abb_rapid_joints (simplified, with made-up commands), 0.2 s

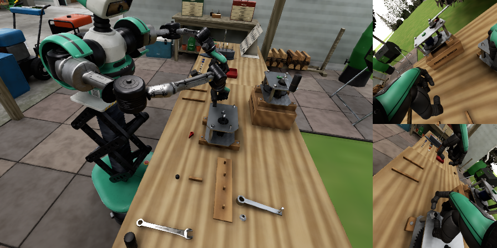R joints 90 13 -82 67 102 -62 -36, 542 96 963, 0 0 -100, 8 100 0, 8, tips 7 31 107, 30 62 108, 6 44 71, -10 41 63, -21 40 57. L joints 88 75 -74 120 60 -79 61, 501 300 1023, 0 0 -100, -97 -26 0, 16, tips 17 -25 106, 17 -68 107, 6 -43 74, -10 -40 66, -21 -39 60. Torso joints 256. Base. Camera 662 -687 1447, -24 74 -62, 93 35 5
T_ROB_R: MoveAbsJ [89.6,12.8,-82.5,67.5,102.3,-61.8,-35.9], v10, fine, tool0;
T_ROB_R: g_MoveTo 7.5;
T_ROB_R: Set_thumb [6.9,30.6,106.7];
T_ROB_R: Set_index [29.8,62.1,108.0];
T_ROB_R: Set_middle [6.5,44.2,71.3];
T_ROB_R: Set_ring [-10.1,41.2,63.4];
T_ROB_R: Set_little [-21.0,39.8,57.3];
T_ROB_L: MoveAbsJ [88.1,75.1,-73.5,120.1,60.5,-79.4,60.6], v10, fine, tool0;
T_ROB_L: g_MoveTo 15.9;
T_ROB_L: Set_thumb [17.3,-24.9,106.4];
T_ROB_L: Set_index [17.1,-68.4,107.4];
T_ROB_L: Set_middle [6.4,-43.3,74.1];
T_ROB_L: Set_ring [-9.9,-40.2,66.1];
T_ROB_L: Set_little [-21.3,-38.9,59.7];
Set_torso [256.4];
Set_base [0.0,0.0,0.0];

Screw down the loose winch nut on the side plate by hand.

T_ROB_R: g_MoveTo 0.0;
T_ROB_R: Set_thumb [10.9,37.6,105.7];
T_ROB_R: Set_index [25.8,55.1,106.0];
T_ROB_R: Set_middle [6.5,44.2,70.5];
T_ROB_R: Set_ring [-10.1,41.2,62.6];
T_ROB_R: Set_little [-21.4,39.8,57.4];
T_ROB_L: g_MoveTo 16.1;
T_ROB_L: Set_thumb [17.4,-24.8,106.4];
T_ROB_L: Set_index [17.1,-68.3,107.5];
T_ROB_L: Set_middle [5.8,-43.5,74.4];
T_ROB_L: Set_ring [-10.0,-40.2,66.1];
T_ROB_L: Set_little [-21.2,-39.0,59.7];
Set_base [0.1,0.0,0.0];
